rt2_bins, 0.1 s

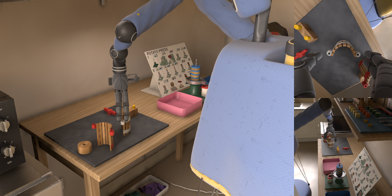R 571 168 124, -1 0 -100, -86 51 1, 127, tips 0 -76 177, 15 74 178, -15 74 178. Base. Camera -376 844 645, 70 -61 -37, -66 -75 0

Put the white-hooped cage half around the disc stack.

0 128 128 124 128 128 129 50 128 127 128 128 128 128 128 128 128 128 128 128
